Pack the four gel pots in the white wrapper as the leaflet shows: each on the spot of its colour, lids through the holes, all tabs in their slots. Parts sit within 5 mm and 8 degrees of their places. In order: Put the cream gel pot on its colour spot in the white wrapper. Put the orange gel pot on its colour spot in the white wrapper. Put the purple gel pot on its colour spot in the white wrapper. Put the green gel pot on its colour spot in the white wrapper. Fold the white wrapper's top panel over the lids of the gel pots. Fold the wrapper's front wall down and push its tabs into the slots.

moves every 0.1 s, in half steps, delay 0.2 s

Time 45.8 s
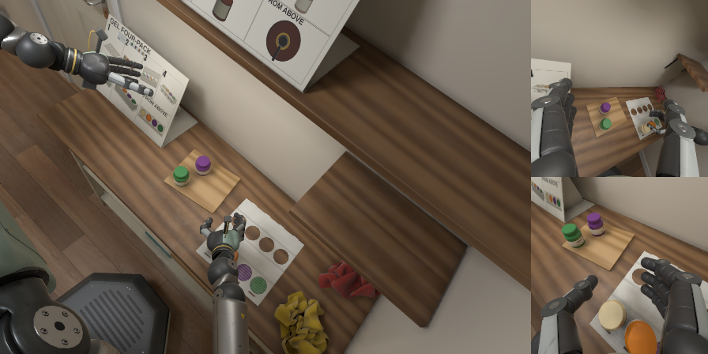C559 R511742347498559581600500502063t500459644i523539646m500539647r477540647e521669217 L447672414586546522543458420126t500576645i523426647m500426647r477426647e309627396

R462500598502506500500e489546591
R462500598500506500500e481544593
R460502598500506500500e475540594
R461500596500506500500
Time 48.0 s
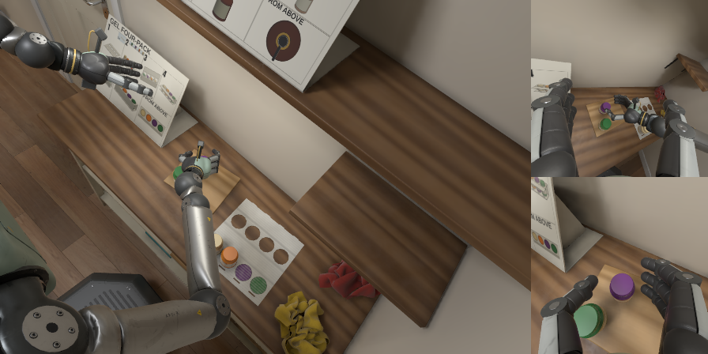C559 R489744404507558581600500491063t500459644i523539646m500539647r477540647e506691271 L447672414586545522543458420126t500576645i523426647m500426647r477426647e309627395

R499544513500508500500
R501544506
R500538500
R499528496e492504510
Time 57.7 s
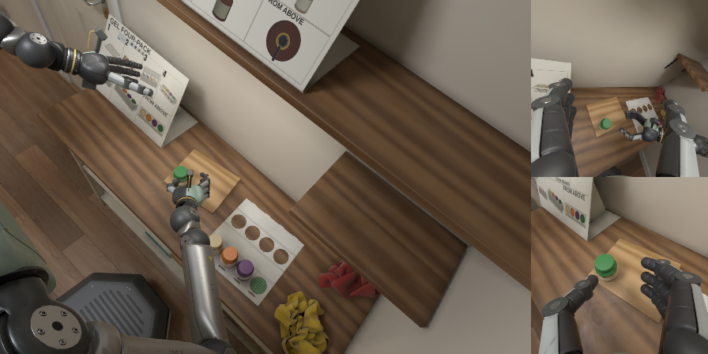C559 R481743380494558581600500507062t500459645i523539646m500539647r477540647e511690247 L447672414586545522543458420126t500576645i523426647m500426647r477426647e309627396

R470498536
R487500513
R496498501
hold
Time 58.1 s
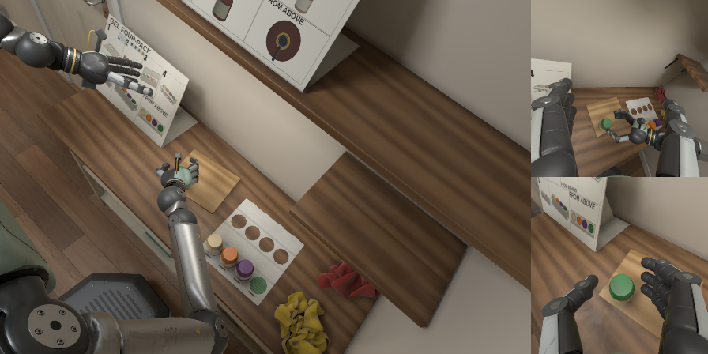C559 R472744392494558581600500507062t500459645i523539646m500539647r477540647e506693261 L447672414586545522543458420126t500576645i523426647m500426647r477426647e309627396

R499498496500500500500
R500502498
R499516506
R499534513
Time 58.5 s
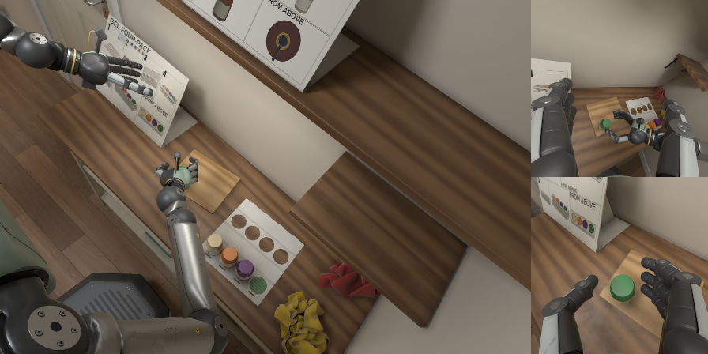C559 R472744391494559581600500507062t500459645i523539646m500539647r477540647e505694261 L447672414586545522543458420126t500576645i523426647m500426647r477426647e309627396

R500544508
R499544502
R500536498
R501526498
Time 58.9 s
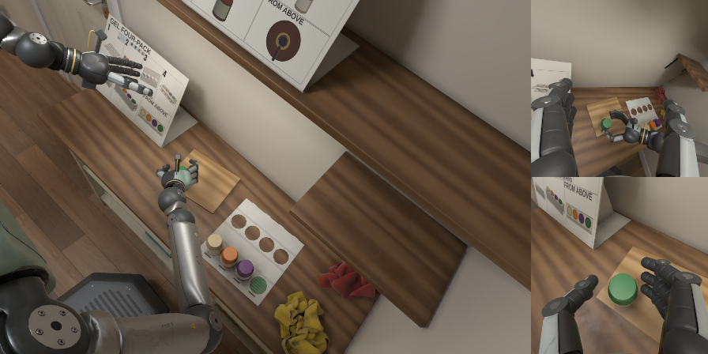C559 R472752394494559581600500507062t500459645i523539646m500539647r477540647e503695264 L447672414586545522543458420126t500576645i523426647m500426647r477426647e309627396

R501514498
hold
hold
R499498496
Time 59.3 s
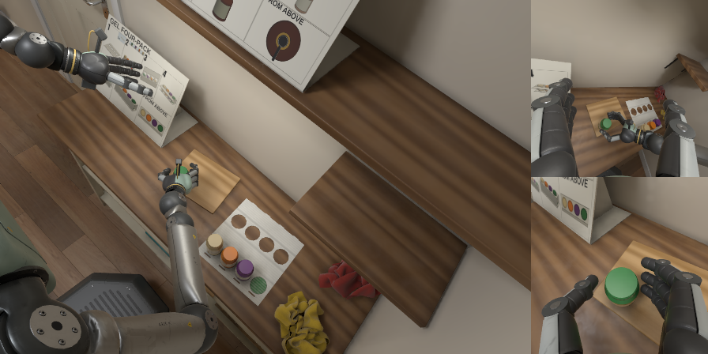C559 R472757394494558581600500507062t500459645i523539646m500539647r477540647e500697264 L447672414586545522543458420126t500576645i523426647m500426647r477426647e309627396

Re505496505
hold
hold
Rt500504500i500497500m500496500r500496500
Rt500507500i500493500m500493500r500493500
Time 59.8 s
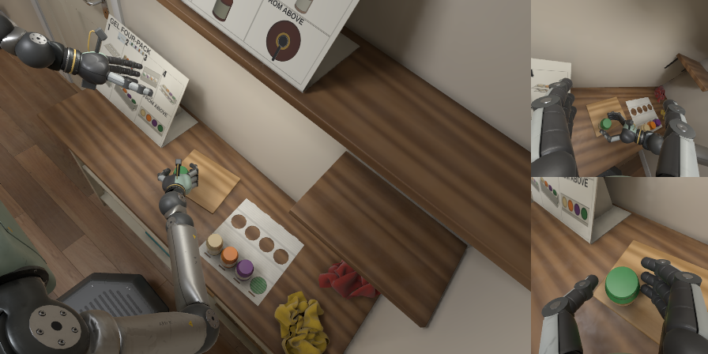C559 R472757394494559581600500507062t500459645i523539646m500539647r477540647e501697265 L447672414586545522543458420126t500576645i523426647m500426647r477426647e309628396

Rt500510500i500490500m500490500r500490500
Rt500511500i500489500m500489500r500497500
Rt500502499i500501500m500500499r500499499
Rt500504499i500501500m500501500r500498499
Rt500509497i500500499m500498499r500494498
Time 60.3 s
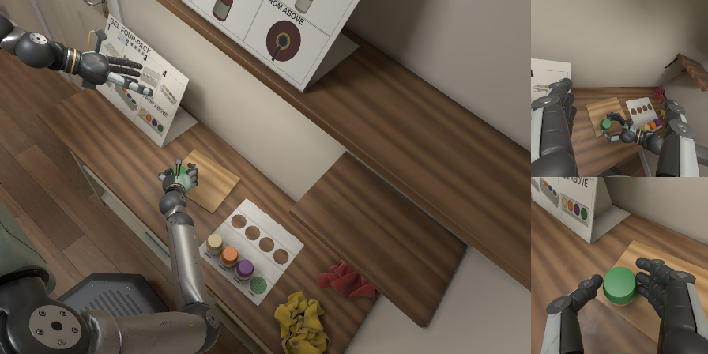C559 R472757394494559581600500507048t500466645i523532646m500532647r477534647e501697265 L447672414586545522543458420126t500576645i523426647m500426647r477426647e309628396

Rt500510497i500497499m500496499
R500486498t500514497i500492499m500491499r500488499
R500462498t500512497r500488498
R503438495i500494499m500491498r500487498
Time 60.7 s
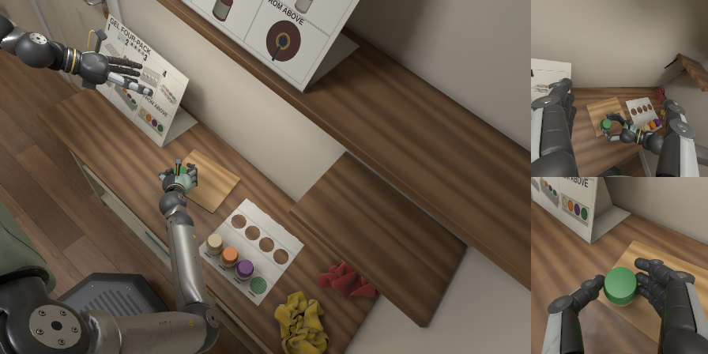C559 R472757394494559581600500507042t500471644i523529646m500531646r477533646e501697265 L447672414586545522543458420126t500576645i523426647m500426647r477426647e309628396

R506420490500500500500t500512497m500490498r500486498e529480491
R521422474i500498500e538474479
R538436452r500487498e541472455
R556460431e542472434
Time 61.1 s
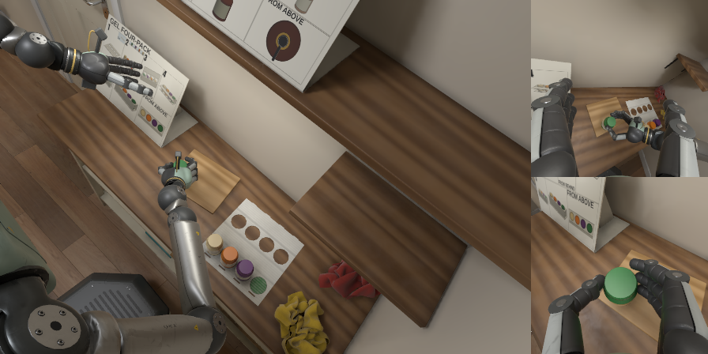C559 R473743393494558581600500507041t500471644i523523645m500530647r477533647e505694263 L447672414586545522543458420126t500576645i523426647m500426647r477426647e309628396

R563482421e540470425
R568494416e534466418
R566498416e528462419
R568500416e526456420
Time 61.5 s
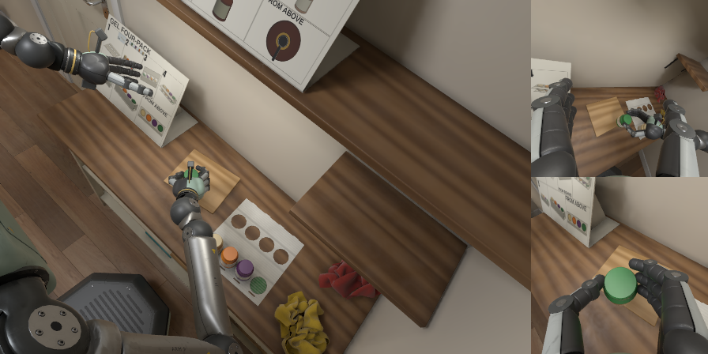C559 R485736378495559581600500507041t500471644i523522645m500530647r477532647e514688249 L447672414586545522543458420126t500576645i523426647m500426647r477426647e309628396

R568498416e523452423
R568498416e517450424
R570498415e513448427
R568498416e512444431
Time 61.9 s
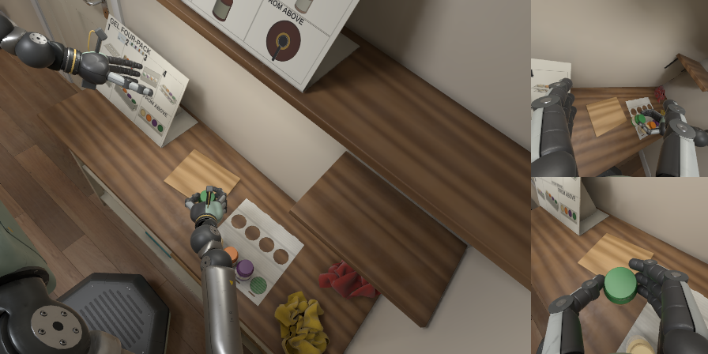C559 R499736360494559581600500507041t500471644i523522645m500530647r477532647e519679231 L447672414586545522543458420126t500576645i523426647m500426647r477426647e309627395

R568500416
R567498418
R566498416
R567498418
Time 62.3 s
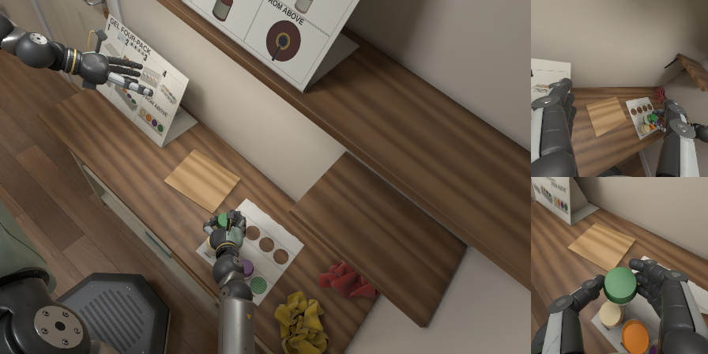C559 R515736342494559581600500507041t500471644i523522645m500530647r477532647e522666215 L447672414586545522543458420126t500576645i523426647m500426647r477426647e309627395

R567500418
R568498416
R568498416
R566500416500502500500
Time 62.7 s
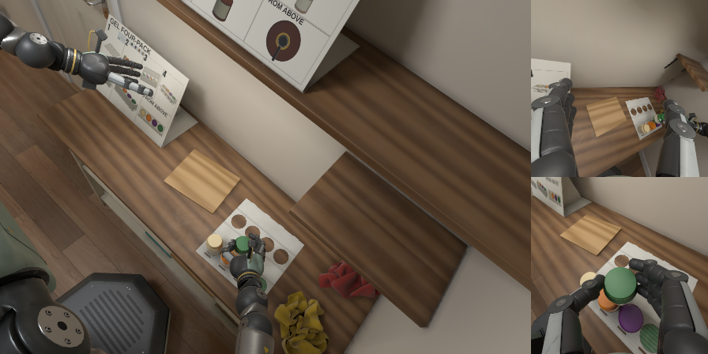C559 R529736324494559581600500507041t500471644i523522645m500530647r477532647e521655204 L447672413586545522543458420126t500576645i523426647m500426647r477426647e309627396

R563506419
R550522435
R533546457
R514558480
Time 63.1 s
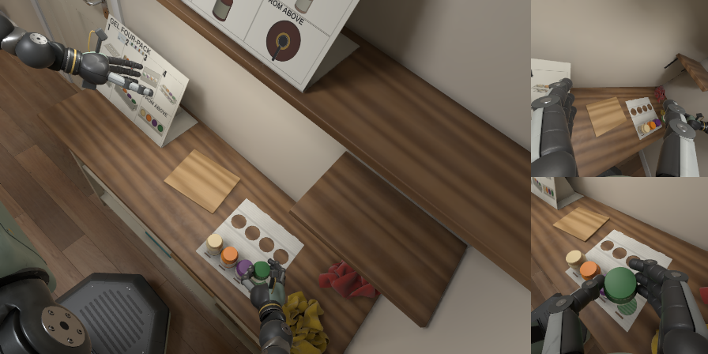C559 R544737307495559581600500507041t500471644i523522645m500530647r477532647e520645198 L447672413586545522543458420126t500576645i523426647m500426647r477426647e309627396

R501552494
R496532499
R496512501
hold
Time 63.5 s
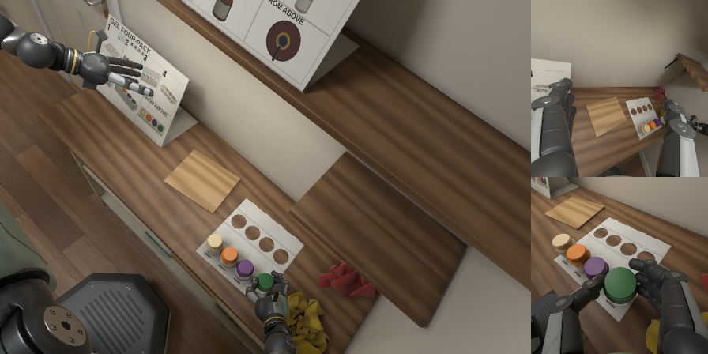C559 R547749303494559581600500507041t500471644i523522645m500530647r477532647e519651199 L447672414586546522543458420126t500576645i523426647m500426647r477426647e309627396

hold
hold
R497510503e505508511
R494524508
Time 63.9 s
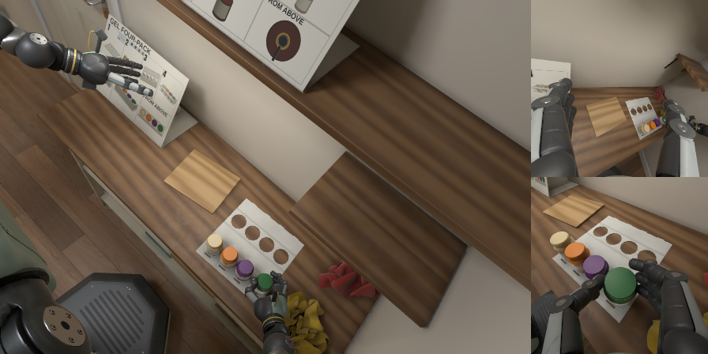C559 R547750303495559581600500507041t500471644i523522645m500530647r477532647e519652200 L447672413586545522543458420126t500576645i523426647m500426647r477426647e309627396

R494530508
R493530504
R494524501
R498518500
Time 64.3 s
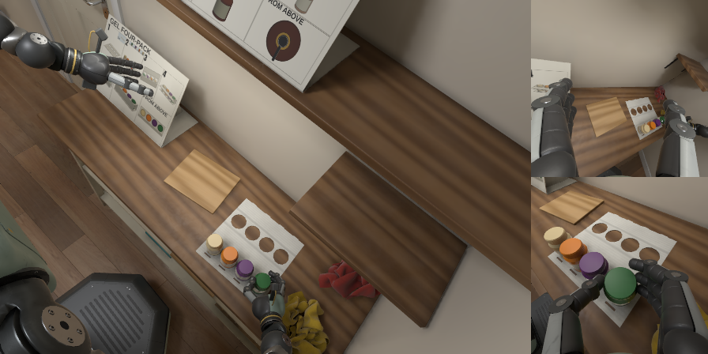C559 R546755305495559581600500507041t500471644i523522645m500530647r477532647e520656202 L447672414586546522543458420126t500576645i523426647m500426647r477426647e309627396

R498510500
hold
hold
hold
